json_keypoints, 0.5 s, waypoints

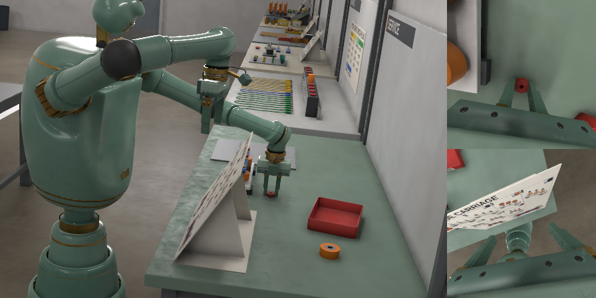R 452 -147 350, 0 0 -100, 0 -100 0, 110. L 561 306 17, 0 0 -100, 99 14 0, 27. Base. Camera 856 -1664 769, -22 93 -30, 96 26 9
{"right": {"points": [451.8, -146.5, 470.3, 451.6, -81.6, 350.2, 451.6, -211.6, 350.3]}, "left": {"points": [560.6, 305.5, 136.8, 584.2, 309.1, 16.9, 537.9, 302.5, 16.7]}, "base": [0.0, 0.0, 0.000]}

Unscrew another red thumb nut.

{"right": {"points": [451.8, -146.4, 470.3, 451.6, -81.5, 350.3, 451.7, -211.5, 350.4]}, "left": {"points": [560.3, 305.7, 137.5, 592.2, 310.6, 17.6, 529.1, 301.6, 17.4]}, "base": [0.1, -0.1, 0.000]}
